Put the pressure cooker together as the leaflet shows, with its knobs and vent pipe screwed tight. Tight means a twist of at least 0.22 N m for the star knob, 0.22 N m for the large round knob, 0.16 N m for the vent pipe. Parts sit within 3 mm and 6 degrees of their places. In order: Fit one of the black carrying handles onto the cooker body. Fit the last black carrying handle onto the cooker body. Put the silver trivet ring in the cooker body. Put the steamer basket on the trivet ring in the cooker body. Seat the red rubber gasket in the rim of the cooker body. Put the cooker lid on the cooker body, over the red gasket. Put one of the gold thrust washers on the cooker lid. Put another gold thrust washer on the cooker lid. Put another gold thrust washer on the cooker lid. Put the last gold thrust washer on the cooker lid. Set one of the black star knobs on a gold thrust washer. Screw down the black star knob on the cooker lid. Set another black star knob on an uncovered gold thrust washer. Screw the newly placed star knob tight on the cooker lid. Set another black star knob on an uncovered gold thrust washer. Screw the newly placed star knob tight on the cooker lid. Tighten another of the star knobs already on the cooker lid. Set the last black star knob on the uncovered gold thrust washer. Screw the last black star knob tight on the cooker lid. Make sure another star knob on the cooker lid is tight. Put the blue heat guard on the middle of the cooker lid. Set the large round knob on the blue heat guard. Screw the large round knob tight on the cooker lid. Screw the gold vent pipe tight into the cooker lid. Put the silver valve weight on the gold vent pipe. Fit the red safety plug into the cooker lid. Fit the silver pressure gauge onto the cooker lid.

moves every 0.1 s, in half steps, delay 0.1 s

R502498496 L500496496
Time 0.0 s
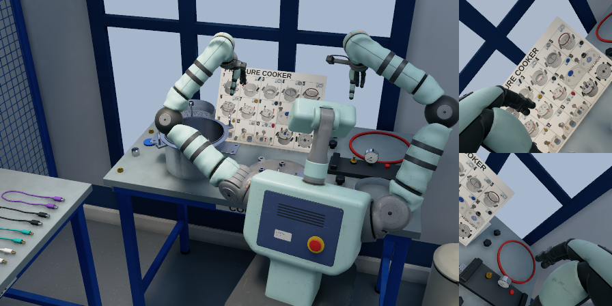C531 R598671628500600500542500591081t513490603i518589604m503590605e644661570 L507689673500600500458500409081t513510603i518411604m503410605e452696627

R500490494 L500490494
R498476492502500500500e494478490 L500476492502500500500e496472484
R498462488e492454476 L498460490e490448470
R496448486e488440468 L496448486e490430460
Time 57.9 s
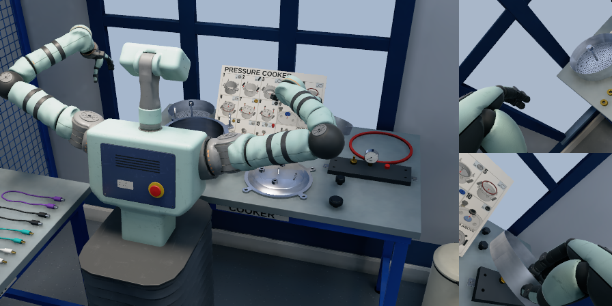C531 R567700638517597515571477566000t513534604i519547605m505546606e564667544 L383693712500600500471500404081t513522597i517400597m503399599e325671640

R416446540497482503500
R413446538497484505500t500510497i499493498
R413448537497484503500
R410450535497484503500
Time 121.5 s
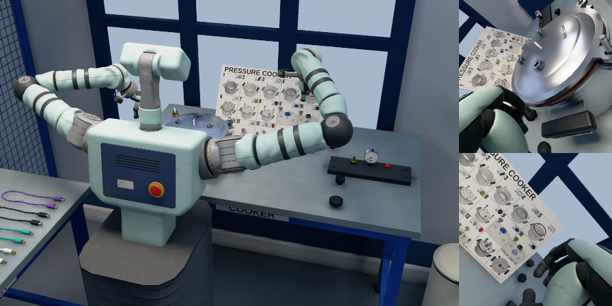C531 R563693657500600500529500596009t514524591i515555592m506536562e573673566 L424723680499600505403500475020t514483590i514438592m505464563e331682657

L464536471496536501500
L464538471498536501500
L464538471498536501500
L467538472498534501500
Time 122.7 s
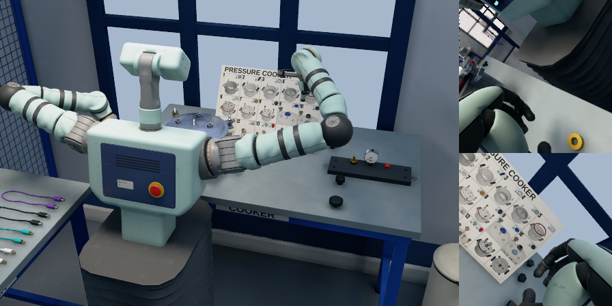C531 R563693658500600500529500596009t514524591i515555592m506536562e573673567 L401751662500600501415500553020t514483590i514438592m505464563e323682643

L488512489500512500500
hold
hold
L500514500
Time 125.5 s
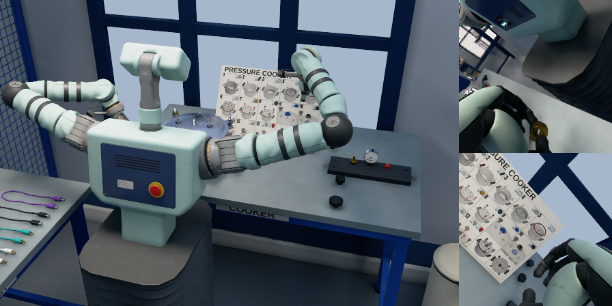C531 R563693658500600500529500596009t514524591i515555592m506536562e573673567 L410734657500600502419499559008t514476591i515447592m506463554e325683647

L559416482m500499499e539510559
L573428480501500496500e556516577
L587442478e581508589
L594460474e593506589
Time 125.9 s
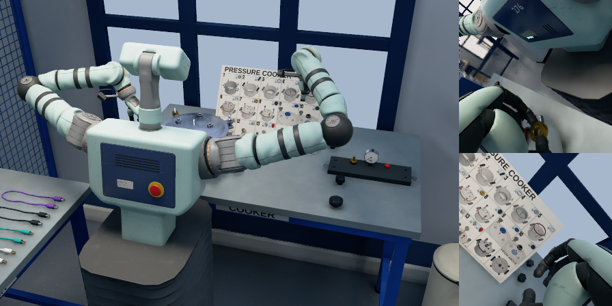C531 R563693658500600500529500596009t514524591i515555592m506536562e573673567 L425717654501600503419499559009t514476591i515447592m505463553e333683660

L600474472501500498500e606500581
L602484470e614494568
L602496470503500495500e615498555
L602504470e615498543
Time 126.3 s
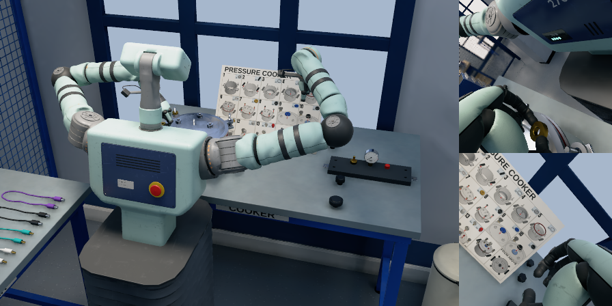C531 R564693658500600500529500596009t514524591i515555592m506536562e573673567 L447713648501600504420498559009t514476591i515447592m505463553e357682677

L602510470501500496500
L600512470503500495500
L598514473503500495500
L590514473
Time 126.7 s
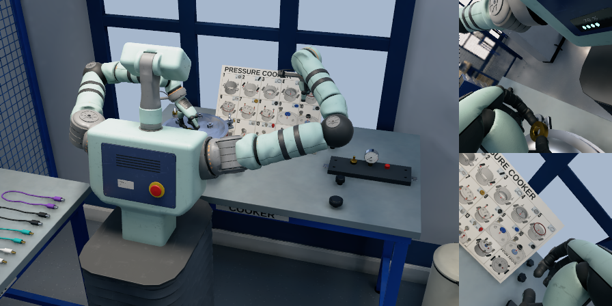C531 R564693657500600500529500596009t514524591i515555592m506536562e573673567 L469715642503600506420499560009t514476591i515447592m505463553e382681685

L567512480503500495500
L542506485
L519502492
hold
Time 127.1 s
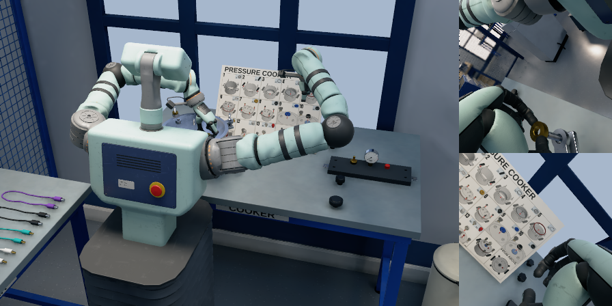C531 R564693657500600500529500596009t514524591i515555592m506536562e573673567 L483718638504600507420499560009t514476591i515447592m505463553e399682685

hold
hold
hold
L498502499
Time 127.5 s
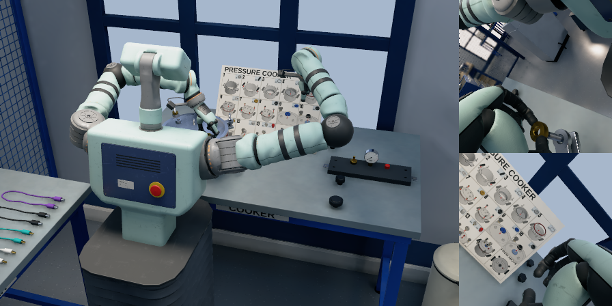C531 R564693657500600500529500596009t514524591i515555592m506536562e573673567 L483718639505600507420500560009t514476591i515447592m505463553e400682685

L498508499
L496508499
L496508499
L498508499
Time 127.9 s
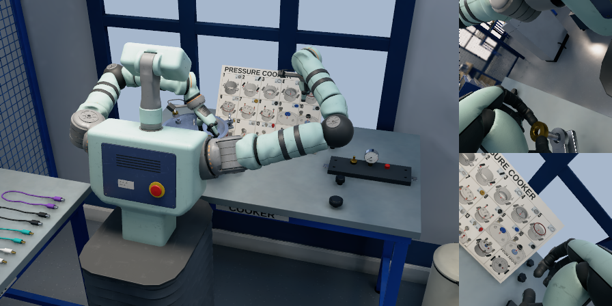C531 R564693657500600500529500596009t514524591i515555592m506536562e573673567 L483720639505600507420500560009t514476591i515447592m505463553e399683685

L498508499
L498508499
L498508499
L497508497
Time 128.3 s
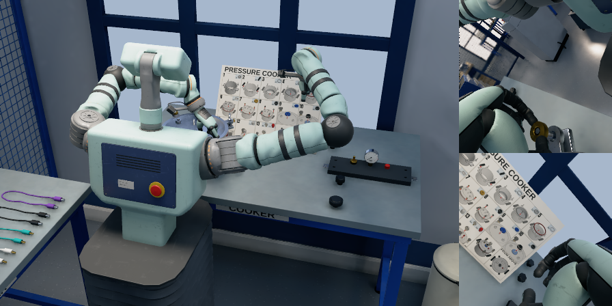C531 R564693657500600500529500596009t514524591i515555592m506536562e573673567 L483722639505600507420500560009t514476591i515447592m505463553e399685685

L497510497
L498510499
L498508499
L498508499
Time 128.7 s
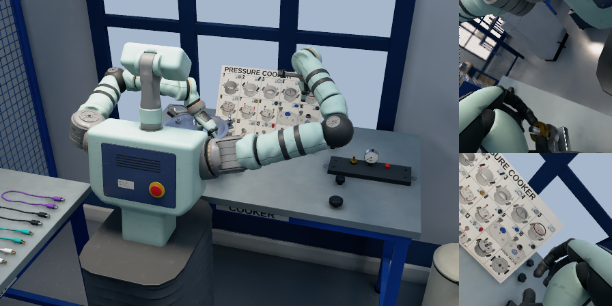C531 R564693657500600500529500596009t514524591i515555592m506536562e573673567 L483725639505600507420500560009t514476591i515447592m505463553e399687685

L498508499
L498508499
L498506499
hold
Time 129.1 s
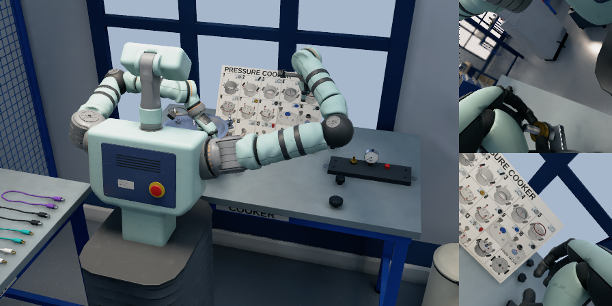C531 R564693657500600500529500596009t514524591i515555592m506536562e573673567 L483727639505600507420500560009t514476591i515447592m505462552e399688685

L498496499
hold
hold
hold
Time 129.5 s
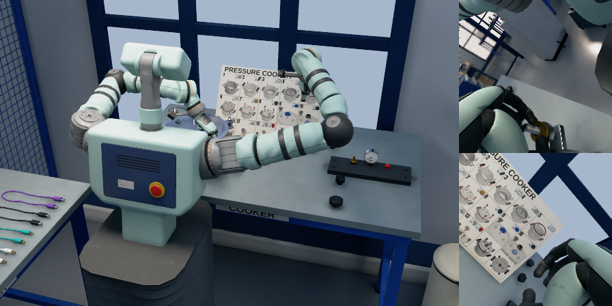C531 R564693657500600500529500596009t514524591i515555592m506536562e573673567 L483727639505600507420500560009t514476591i515447592m505462553e400688685

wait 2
L495496497500496500500t501496498i501504498
L495496497500494500500t500499500i500501500
Lt500501500i500499500
Lt500502500i500499500
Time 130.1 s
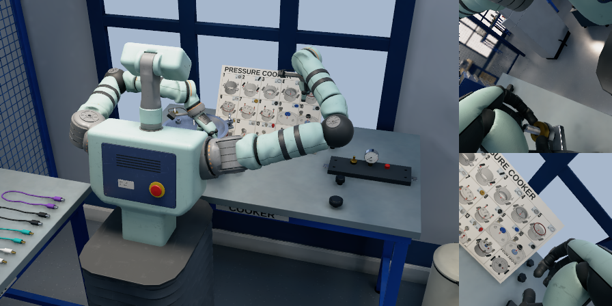C531 R564693657500600500529500596009t514524591i515555592m506536562e573673567 L483727639504600507418500558009t514476591i515446592m505462553e399688685

Lt500503500i500498500
Lt499503500i499498499
Lt499504500i499494500m500500502
Lt499502500i499495500m500503504
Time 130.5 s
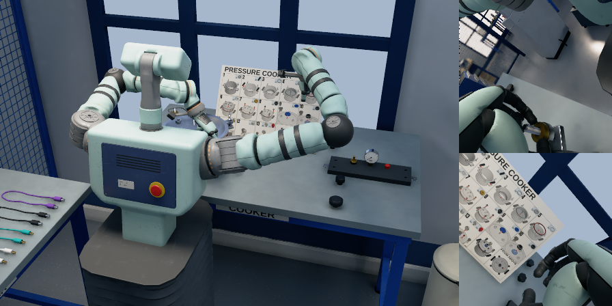C531 R564693657500600500529500596009t514524591i515555592m506536562e573673566 L483727639504600507418500558014t514480591i514444592m505462553e399688685

L498496499t500501500m500500506
L498486499m500500507
L498472499t500501500i500499500m500498508
L493456506500496500500m500500506
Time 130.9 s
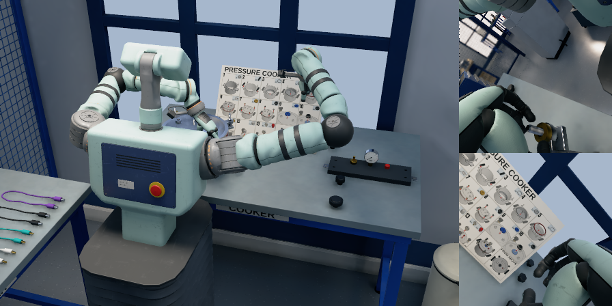C531 R564693658500600500529500596009t514524591i515555592m506536562e573673567 L483725639504600507418500558018t514482591i514439592m505463559e399687685

L487446519500494500500t500501500m500500502
L474448545500486500500
L463454572498478501500
L454460585498474501500
